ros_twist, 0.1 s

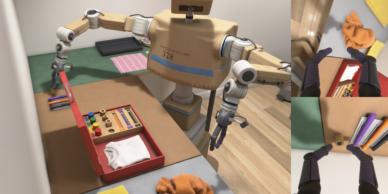R 397 -639 61, 33 -18 -93, 48 88 0, 37, tips 0 -27 146, 0 26 147. L 452 350 147, 43 -3 -90, 89 -10 44, 40, tips 0 28 146, 0 -28 147. Base. Camera 1283 555 905, -70 -45 -55, -54 84 1

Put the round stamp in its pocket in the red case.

right_twist: {linear: {x: 0.001, y: 0.004, z: -0.019}, angular: {x: 0.00, y: 0.00, z: 0.00}}
right_gripper: {position: 0.037}
right_thumb: {thumb_x: 0.000, thumb_y: 0.000, thumb_z: 0.000}
right_index: {index_x: 0.000, index_y: 0.000, index_z: 0.000}
left_twist: {linear: {x: 0.000, y: 0.000, z: 0.000}, angular: {x: 0.00, y: 0.00, z: 0.00}}
left_gripper: {position: 0.040}
left_thumb: {thumb_x: 0.000, thumb_y: 0.000, thumb_z: 0.000}
left_index: {index_x: 0.000, index_y: 0.000, index_z: 0.000}
cmd_vel: {linear: {x: 0.000, y: 0.000}, angular: {z: 0.00}}
